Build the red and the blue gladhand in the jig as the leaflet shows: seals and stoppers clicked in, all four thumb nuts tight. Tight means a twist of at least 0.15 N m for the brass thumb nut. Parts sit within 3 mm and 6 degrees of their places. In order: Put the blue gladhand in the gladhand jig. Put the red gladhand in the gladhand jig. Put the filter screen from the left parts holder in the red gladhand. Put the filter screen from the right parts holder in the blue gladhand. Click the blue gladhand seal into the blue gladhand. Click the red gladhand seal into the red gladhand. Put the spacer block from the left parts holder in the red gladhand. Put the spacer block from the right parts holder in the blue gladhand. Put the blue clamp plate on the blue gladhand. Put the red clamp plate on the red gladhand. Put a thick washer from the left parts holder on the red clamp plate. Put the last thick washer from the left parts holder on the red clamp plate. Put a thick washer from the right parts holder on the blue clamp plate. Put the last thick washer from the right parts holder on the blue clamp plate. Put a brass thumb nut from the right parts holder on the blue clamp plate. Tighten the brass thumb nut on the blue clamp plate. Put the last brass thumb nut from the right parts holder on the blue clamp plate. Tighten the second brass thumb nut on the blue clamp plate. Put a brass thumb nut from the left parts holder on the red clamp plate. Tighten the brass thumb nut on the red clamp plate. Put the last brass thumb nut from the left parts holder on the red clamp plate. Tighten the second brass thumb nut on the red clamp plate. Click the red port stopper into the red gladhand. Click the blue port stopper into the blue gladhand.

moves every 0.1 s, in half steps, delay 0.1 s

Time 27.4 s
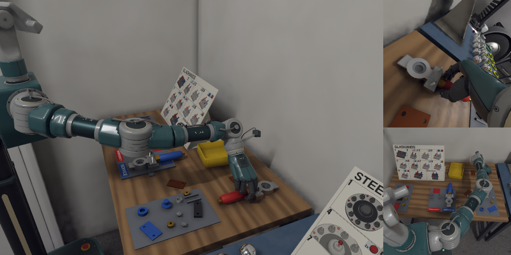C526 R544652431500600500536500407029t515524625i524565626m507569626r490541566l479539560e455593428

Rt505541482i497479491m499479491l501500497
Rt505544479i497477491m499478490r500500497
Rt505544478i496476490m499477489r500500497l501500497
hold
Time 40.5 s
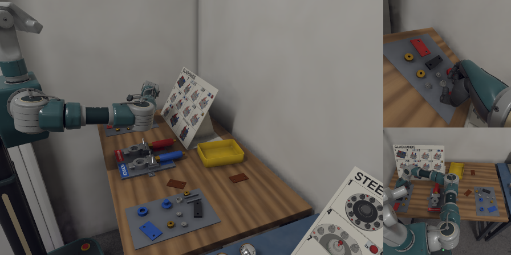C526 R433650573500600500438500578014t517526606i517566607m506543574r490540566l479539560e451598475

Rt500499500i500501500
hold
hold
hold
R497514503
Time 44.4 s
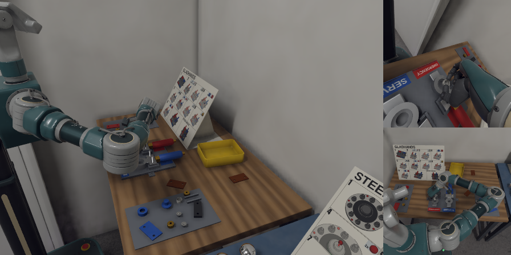C526 R437646503500600500425500566006t518531607i518561608m506544567r490542559l479540554e449594410

Rm500500501r500500501l500500501
hold
hold
hold
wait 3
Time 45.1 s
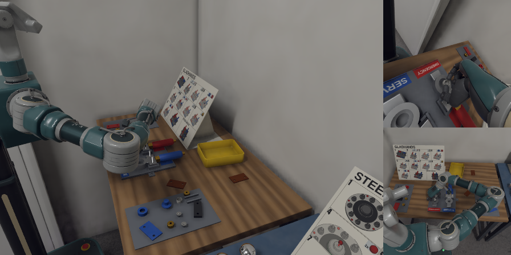C526 R437647503500600500425500566006t518531607i518561608m506544568r490542560l478541555e449594410

R496504502493500490500
R495508504485500483500
R494510505485500481500
R495510504489500485500
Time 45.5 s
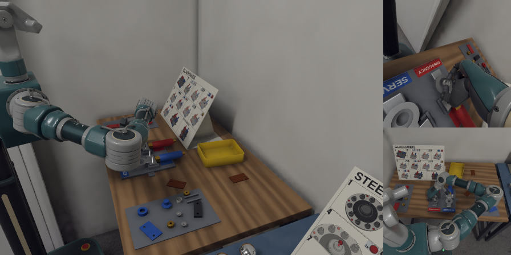C526 R437648503507600494426509566006t518531607i518561608m506544568r490542560l478541555e450593412

R496510500
R497508499
R497506499
hold
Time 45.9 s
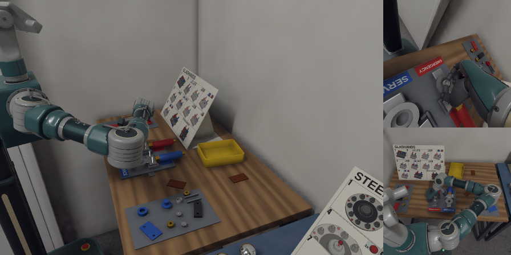C526 R437650503512599491426515566006t518531607i518560607m506544568r490542560l478541555e451593414

hold
Rt500501499i500499500
R498498501t500501500i500500501
R498496501t500499500i500501500
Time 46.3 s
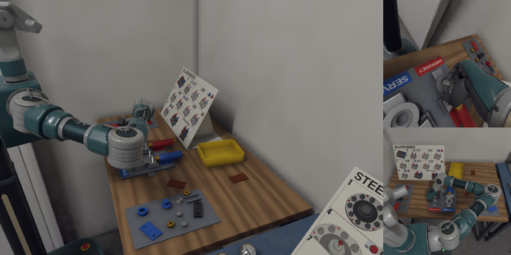C526 R437650503512599491426515566007t518531607i518560607m506544568r490542560l478541555e451593414

R497490499t500498500i500502500
R501466493t500497500i500503500
R510444482501502502500t499495500i499506500m500500502r500500501l500500501
R528444456503502503500i499506500m500499504r500499503l500500502
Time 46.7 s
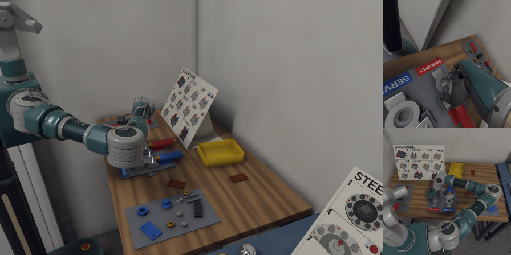C526 R438646502512599491426515566010t518529607i518563608m506544568r490542561l478541555e451593414

R544462429504502505500m500499505r500498503
R557484410503502505500r500499503l500500502
R560498406502504504500m500500502r500500502
R560504406502504504500r500500502e454486433
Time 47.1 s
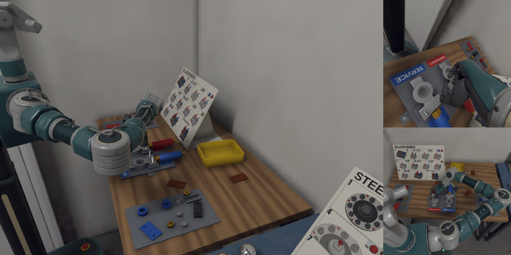C526 R447639488509599493427511567016t517525607i517568608m506543573r490540564l478540557e445589401

R560504406502502504500m500500501l501500501e458482442
R560504406502502504500r500500501
R560504406502502504500l500499501
R559502404502502504500l500499501
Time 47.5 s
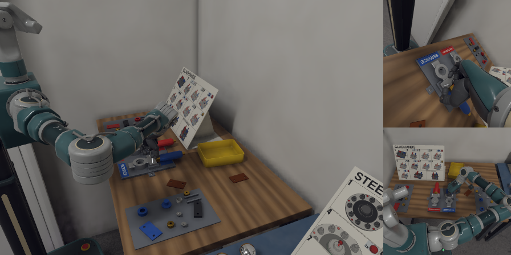C526 R460640469506600495428507569016t517525607i517568608m506543574r490540566l479540558e437586390

R559504404501502502500
R559504404501502502500
R562504405502502504500
R562502405502504504500
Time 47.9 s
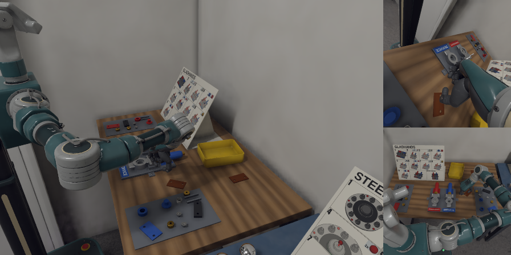C526 R472641449504600497429505570016t517525607i517568608m506543574r490540566l478539559e431585384

R560504406502504504500
R557512410501502502500
R551522419501502502500
R535536447501502502500
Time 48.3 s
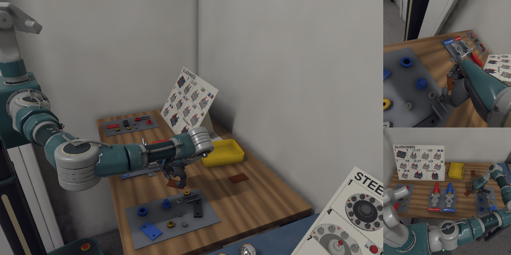C526 R486644429501600500431501572016t517525607i517568608m506543574r490540566l478539559e432586385

R517542475
R502530495500500500500
R496512500
hold
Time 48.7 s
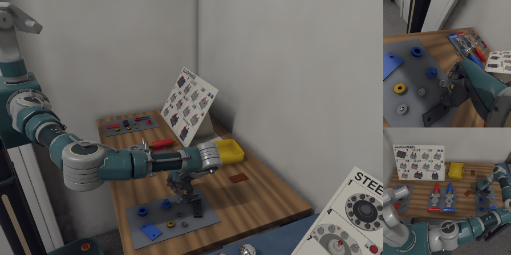C526 R488650426500600500431500572016t517525607i517568608m506543574r490540566l478539559e433588386

hold
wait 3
R497514503
R496528506
R495532504
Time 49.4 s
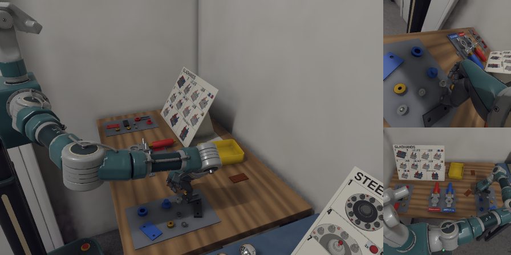C526 R488650426500600500431500572016t517525607i517568608m506543574r490540566l478539559e433588386

R496522502e507498506
R497512499e504496505
hold
hold
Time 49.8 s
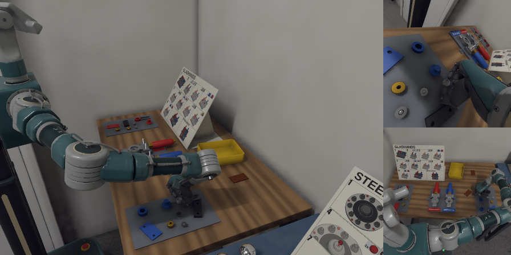C526 R488656426500600500431500572016t517525607i517568608m506543574r490540566l478539559e434588387

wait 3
R496496502
hold
hold
R497498499
